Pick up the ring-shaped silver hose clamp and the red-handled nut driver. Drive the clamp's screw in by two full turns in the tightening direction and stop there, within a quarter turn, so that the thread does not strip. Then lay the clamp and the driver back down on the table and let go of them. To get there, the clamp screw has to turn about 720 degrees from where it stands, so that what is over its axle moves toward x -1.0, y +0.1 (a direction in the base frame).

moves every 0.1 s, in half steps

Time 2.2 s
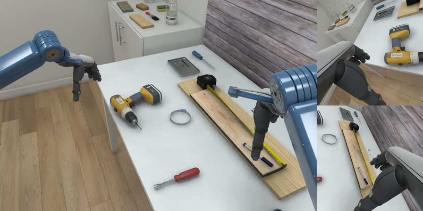C539 R570628379500600500537500593136t521485675i530648677m506649678r482650673l460647646e579629260 L420657476499600500463500407136t521515675i530352677m506351678r482350673l460353646e314631400

R497498498 L498498499
L509498489500510500500t500497501i500503501m500504500r500504500l500503501
R498496499 L525496475500528500500t500493501i500507501m500507500r500507500l500505503
L553496452501548498500t500490501i500510501m500510500r500510500l500507504
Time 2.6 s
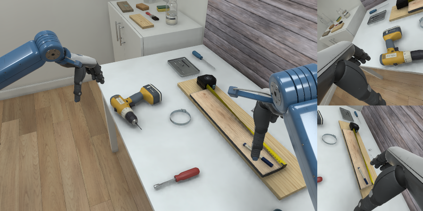C539 R570628379500600500537500593136t521485675i530648677m506649678r482650673l460647646e578629260 L424657473499600500450499413131t521510677i530358678m506357678r482356673l460357648e314631400

L581496431501566498500t500490500i500510500m500510500r500510500
L597496417499574497500t500490500i500509500m500510500r500510500l501506503
L603496416499572497500t500490500i500509500m500510500r500510500l501506503
L601498415499570497500t500490500i500510500m500511500r500510500l500508503
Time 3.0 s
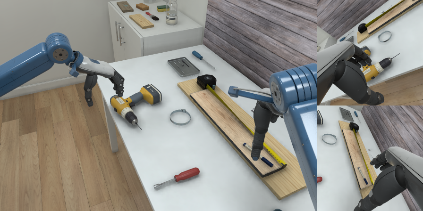C539 R571628379500600500537500593136t521485675i530648677m506649678r482650673l460647646e579629260 L446657456499600501413500451104t522496677i530371678m506370678r482370673l461366652e322633402

L602500413498568496500t500490500i500510500m500511500r500511500l500508503e574502515
L602502413498566496500t500489500i500510500m500511500r500511500l500507502e584502513
L601502415498566496500t500489500i500510500m500510500r500511500l500508501
L601506415497566498500t499500500i500500499m500501500r500505500l500509501
